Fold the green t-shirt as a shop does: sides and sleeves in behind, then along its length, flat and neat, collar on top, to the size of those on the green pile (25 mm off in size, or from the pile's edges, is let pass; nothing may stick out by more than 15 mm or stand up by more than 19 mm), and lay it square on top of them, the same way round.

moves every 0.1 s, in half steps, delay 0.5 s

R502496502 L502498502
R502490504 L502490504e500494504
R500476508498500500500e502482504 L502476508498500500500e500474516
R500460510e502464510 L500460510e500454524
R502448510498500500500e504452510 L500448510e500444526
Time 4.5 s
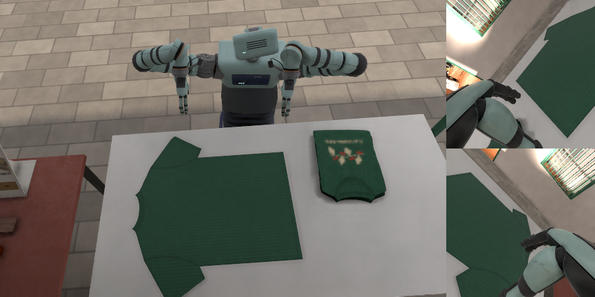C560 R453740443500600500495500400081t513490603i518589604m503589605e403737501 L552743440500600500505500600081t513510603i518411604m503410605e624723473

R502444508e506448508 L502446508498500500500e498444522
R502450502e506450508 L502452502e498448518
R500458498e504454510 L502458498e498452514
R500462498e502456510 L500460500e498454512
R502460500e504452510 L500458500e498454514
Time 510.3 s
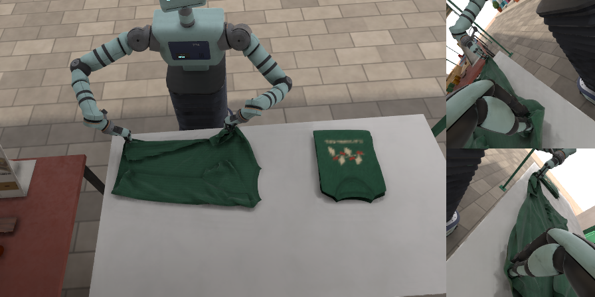C560 R374805440500600500599500484000t512535606i517544606m502540606e325752508 L499801451500600500600500496000t512469606i518458606m502460605e563782501

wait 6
R498494500 L502484498500498500500
R496492498 L502472494
R496490498 L502468490500498500500
R498490498 L502470488500496500500
R496492496 L502470486
R496492496 L502472486498496500500e494490484
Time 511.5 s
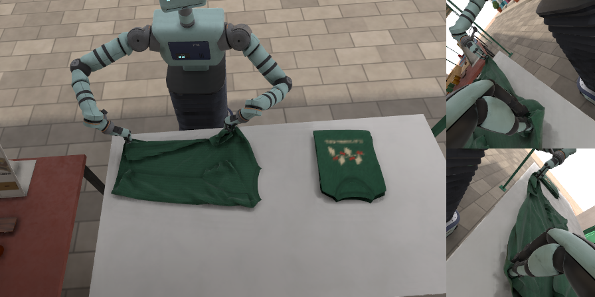C560 R374805439500600500599500484000t512535606i517544606m502540606e325752508 L499801450500600500600500496000t512469606i518458606m502460605e563782501

R496492496500500502500 L504474484
R496492496 L504474482500496500500
R498492496 L502476480
R498492496 L502476478500498500500
R496494496 L504478476498496500500
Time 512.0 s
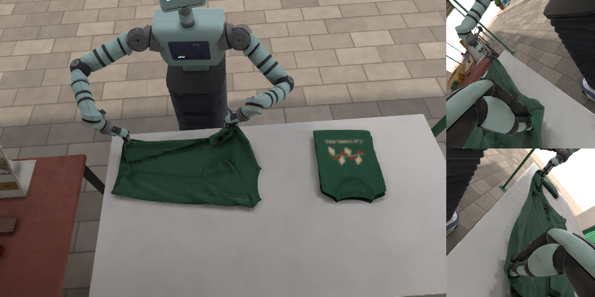C560 R373803438500600500599500484000t512535606i517544606m502540606e325752507 L499794447500600500600500499000t512469606i518458606m502460605e564777497

R496494496 L502480476
R498494496 L500484476500498500500
R498494496 L500488476500498500500
R496494494 L502488474
R496492494 L502488472498496500500
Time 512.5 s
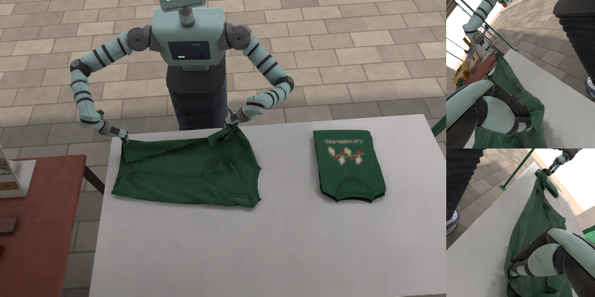C560 R372802436499600500599501484000t512535606i517544606m502540606e326751506 L499787441500600500600500502000t512469606i518458606m502460605e562773492

R498494494 L500490472
R498496494 L500490472500498500500
R498496494 L500492472500498500500e478498478
R498494494 L500494474498496500500
L500496484
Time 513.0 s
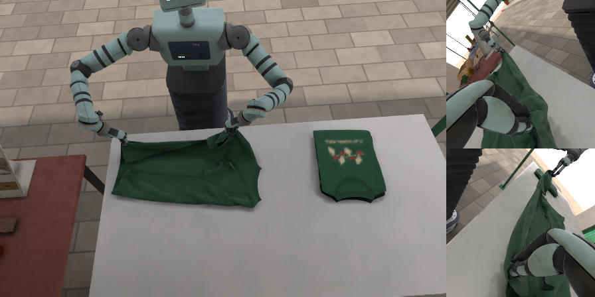C560 R371801435499600500599501484000t512535606i517544606m502540606e326751505 L499784434500600500600500504000t512469606i518458606m502460605e560769487

hold
hold
hold
hold
hold
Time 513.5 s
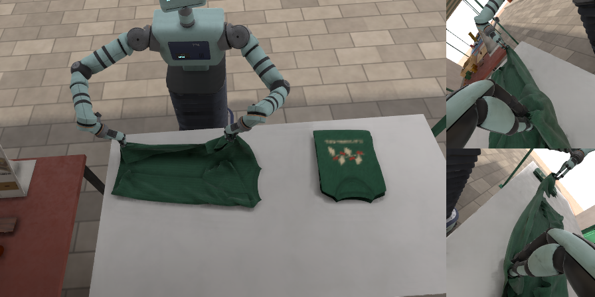C560 R370801432499600500599501484000t512535606i517544606m502540606e327751503 L499782425500600500600500507000t512469606i518458606m502460605e555768482

hold
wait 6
R500498496 L500496486
R500500490 L500498468500498500500
R498502486 L497500462
R498502488 L495502464500498500500
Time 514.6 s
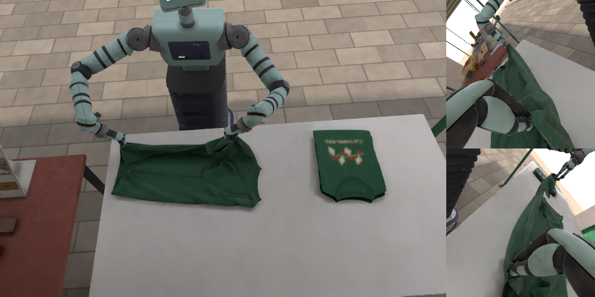C560 R370800432499600500599501484000t512535606i517544606m502540606e327751503 L499782425500600500600500507000t511469606i518458606m502460605e555768481

R500500490 L498504466500496500500
R500500490500500500500 L498504468
R500502490 L498504470498498500500
R500504490 L498506470498496500500
R500502492 L498512470
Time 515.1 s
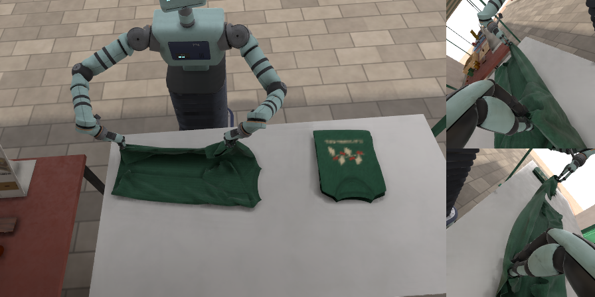C560 R370801429500600500599500484000t512535606i517544606m502540606e328752501 L499783418500600500600500508000t511469606i518458606m502460605e551767478

R500502492 L496514470498498500500
R500504492 L496518472498496500500
R500506492 L496520474
R502506492 L496520474498496500500
R502506492 L496520476
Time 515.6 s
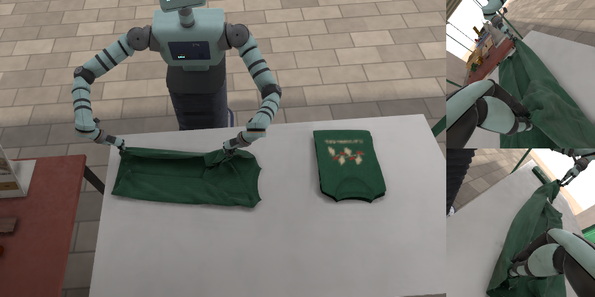C560 R369803426500600500599500484000t512535606i517544606m502540606e331754498 L498786408500600501599500511000t511469606i518458606m502460605e545765473

R500506494 L496520478500496500500
R500508494 L498522478500496498500
R502508494 L496524478498496498500
R500508494 L496524482498496500500
L498512490
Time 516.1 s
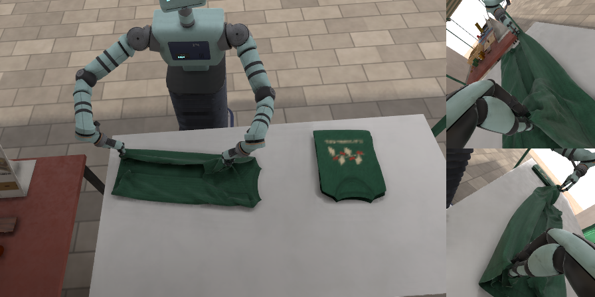C560 R369805423500600500599500484000t512535606i517544606m502540606e333755496 L496792400499600500599501514000t511469606i518458606m502460605e537764469

hold
R502496502
hold
hold
R502496502500500498500
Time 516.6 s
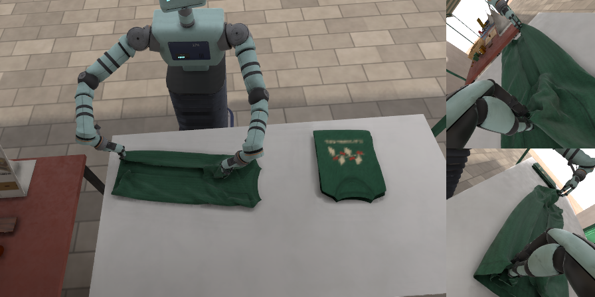C560 R369808421500600500599500484000t512535606i517544606m502540606e335757493 L495799393499600501599500517000t511469606i518458606m502460605e530762466

L500498504
hold
hold
hold
R502498498 L502500500500496500500
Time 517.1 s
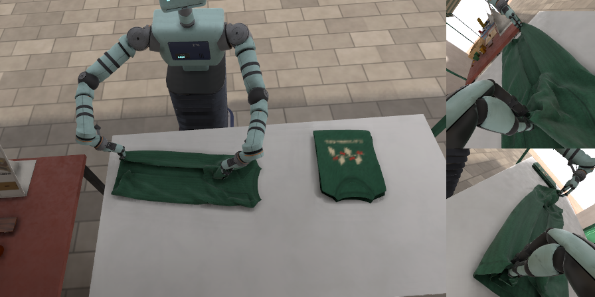C560 R369808421500600500599500484000t512535606i517544606m502540606e335757493 L495799393500600500599500517000t511469606i518458606m502460605e529762466

R502498494 L502506496500494500500
R502498492 L502508496500494500500
R500500492 L502508496498494500500
R502502492 L502508496498494500500
R502500494 L502506498500494500500
R502500494 L502506498500494498500
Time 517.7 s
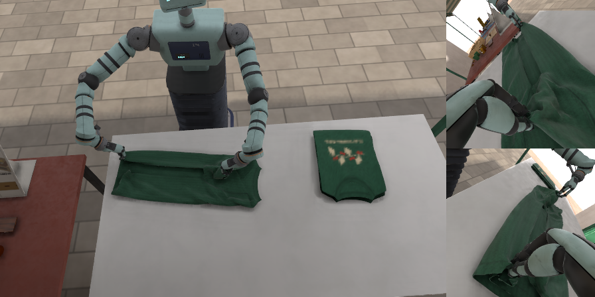C560 R369808420501600500599499484000t512535606i517544606m502540606e335758493 L495799393500600500598500518000t511469606i518458606m502460605e529762466

R502502494 L504508498500494500500
R502502494 L504508498500492500500
R502502494 L502506496498492500500
R502504494 L504506496498494500500
R502506494 L506506498500494500500
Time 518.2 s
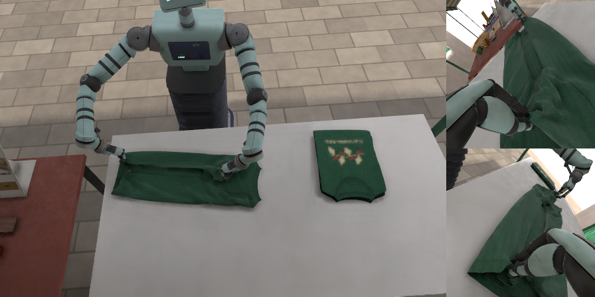C560 R369809418501600500599499485000t512535606i517544606m502540606e338758490 L495802391500600500597500523000t511469606i518458606m502460605e528762466

R502504498 L506506498500494500500
R502504500 L506506498500494500500
R504504502 L508506498500494500500
R504502504 L508506498498494500500
R502502508 L508506498498492500500
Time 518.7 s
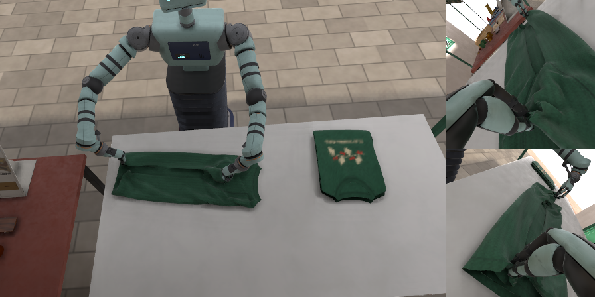C560 R369811415501600500599499485000t512535606i517544606m502540606e340759488 L495805389500600500596500530000t511469606i518458606m502460605e527762466

R502502512 L508506500500492500500
R502504514 L508504500500492500500
R504502514 L506502500500492500500
L504502502
R502498504
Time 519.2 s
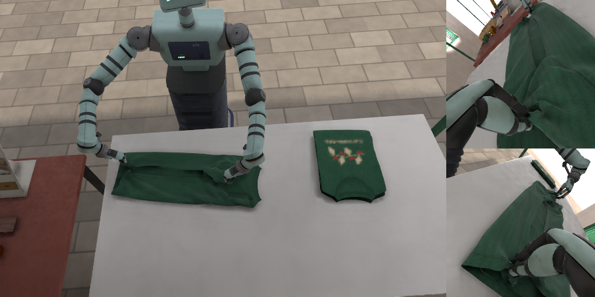C560 R370813415501600500599499484000t512535606i517544606m502540606e341760487 L497808387500600500594500535000t511469606i518458606m502460605e526762465

L502496504
hold
hold
hold
hold
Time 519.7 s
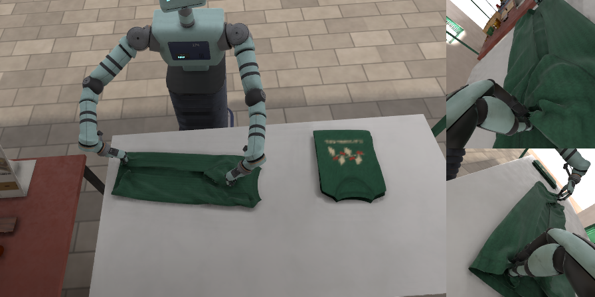C560 R370814417500600500599500484000t512535606i517544606m502539606e339761490 L498810386500600500591500541000t511469606i518458606m502460605e526762465

hold
Rt502519492i499489495m502497497 Lt503480492i499511495m502502497
Rt501500498i500504499m501509499 Lt502497497i500494500m501492499
Rt501485499i500514500m501518500 Lt501511499i500485500m500483501
Rt501482499i501515499m501519500 Lt500514499i499485499m501486499
Rt501482499i501516499m501516500 Lt500515500i498484499m501486500
Rt500491500i500508500m501507500 Lt500508500i499493500m501493500
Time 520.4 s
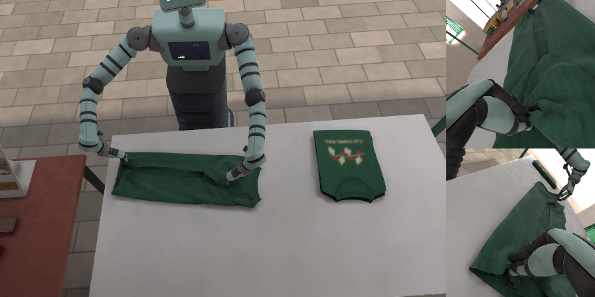C560 R370814417501600500599499484000t512535606i517544606m502539606e340761490 L499810385500600500591500541000t511469606i518458606m502460605e526762465

Rt500497500i500503500m500502500 Lt500502500m500497501
hold
Rt500501500i500499500 Li500501500
R500494504 L500494506
R500492504 L500492504
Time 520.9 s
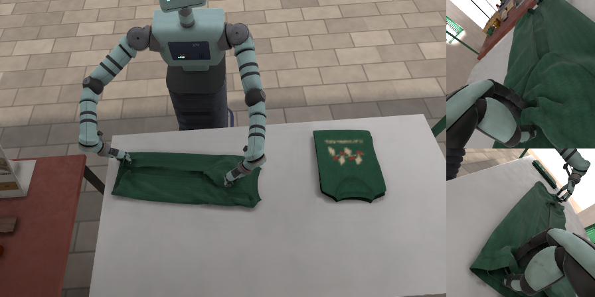C560 R370815417501600500599499484029t513519604i518560605m504560605e340761490 L499810385500600500591500541026t513480604i518441605m503442605e526762465

R502490502 L502488502
R502490502 L502476502
R502492502 L500462500
R500488502 L502452504
R500484502 L506446508
R502484502 L510446512
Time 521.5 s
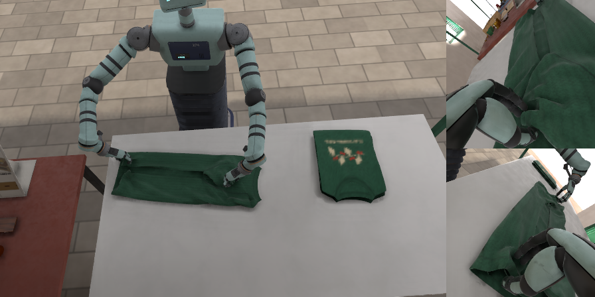C560 R370814417501600500599500484031t513518605i518561605m503561605e339761490 L499810385500600500591500541028t513481604i518440605m503440605e526762465

R502484502 L514448516
R502484502 L516456518500500500500
R502484502 L516462520
R502486500500502500500e502488494 L516464524500498500500
R502486500498504500500 L518466526
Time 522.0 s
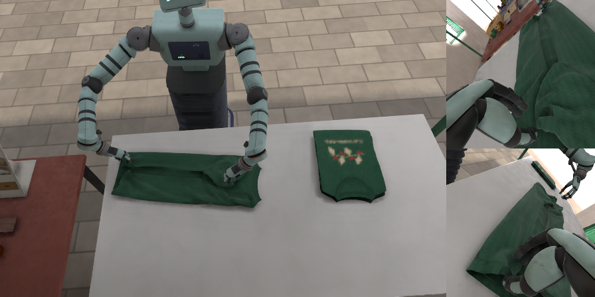C560 R370811417501600500599499484031t513518605i518561605m503561605e339760490 L499799385500600500591500541028t513481604i518440605m503440605e528759465

R502484500498504500500 L522466530500496502500
R502486498500504500500 L525468536
R504486496500504500500 L527472540502498500500
R504486494500506500500 L529476542502498500500
R504488494 L529478546502496500500
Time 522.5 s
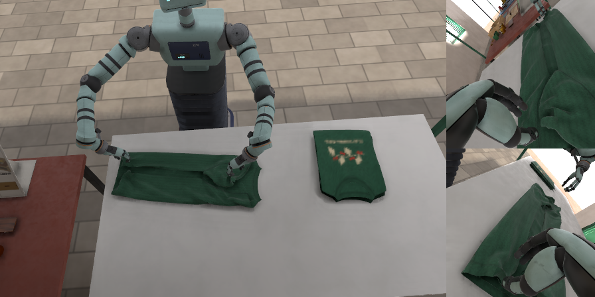C560 R370808416500600500599500483031t513518605i518561605m503561605e338758490 L504788390501600499591499542028t513481604i518440605m503440605e536760467

R504488494500504502500 L531480550
R504488492500506502500 L533484554500498502500
R506488492 L533488556500498502500
R504490496498502500500 L523492538
hold
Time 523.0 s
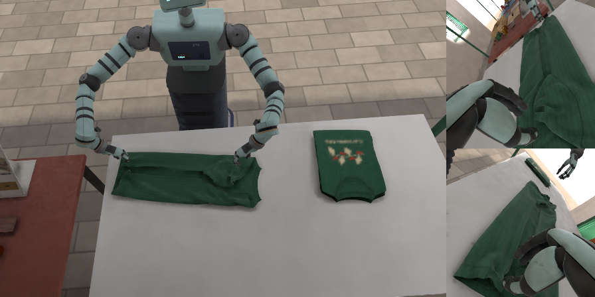C560 R371805415501600500598499479031t513518605i518561605m503561605e338756489 L511781399501600499589500545028t513481604i518440605m503440605e548761473

L500498502502500500500
hold
hold
hold
R504496498498494500500
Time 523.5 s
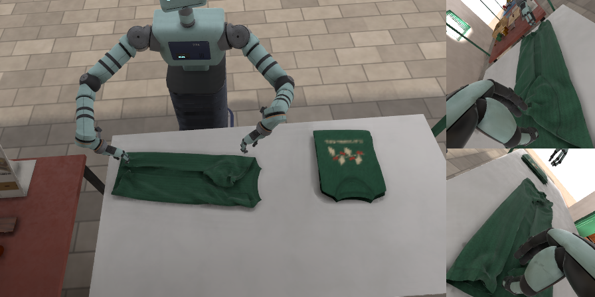C560 R372803413500600500597500476031t513518605i518561605m503561605e339755488 L518778411500600499588500547028t513481604i518440605m503440605e560763483

R506498492496488500500
R506500490494486500500
R506502492494486500500
R504502494494486500500
R506502494492486500500
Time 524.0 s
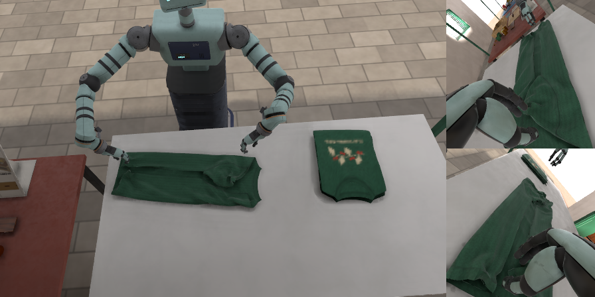C560 R372803413500600499597500476031t513518605i518561605m503561605e339755488 L518778411500600500588500547028t513481604i518440605m503440605e560763483

R504504494492486502500
R504504494494486502500
R504506494494484500500
R504506494494484500500
R504506496494486500500
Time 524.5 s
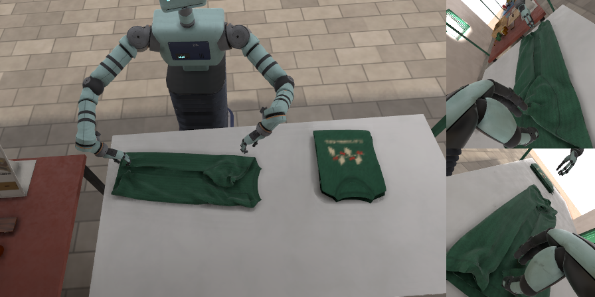C560 R373805409500600494599499490030t513518605i518561605m503561605e343756484 L518778411500600500588500547028t513481604i518440605m503440605e560763483

R504508496494486500500
R502512496494486500500
R502516496494486500500
R502518496494488500500
R502520500496490500500
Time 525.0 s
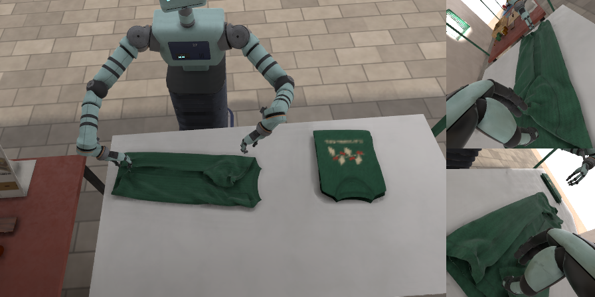C560 R374807407501599488600499504030t513518605i518561605m503561605e348758481 L518778411500600500588500547028t513481604i518440605m503440605e560763483

R502522502498494500500
R502522504
R500512504
hold
hold
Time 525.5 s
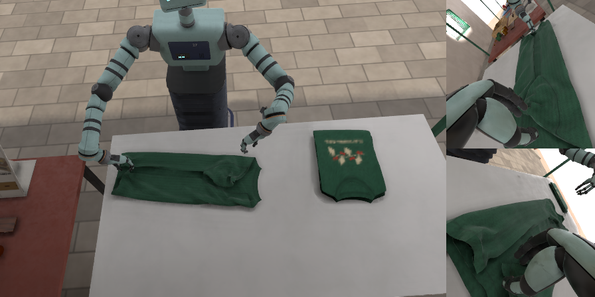C560 R374812405504599484599499517030t513518605i518561605m503561605e353759477 L518778411500600500588500547028t513481604i518440605m503440605e560763483

Rt500503500i500498500m500497500
Rt500505500i500495500m500495500
R502496504m500495500
Rt500505500i500495500m500494500
Rt499504500i500495500m500494500
Rt499504500i500495500m500494500
Rt500505500i500495500m500494500
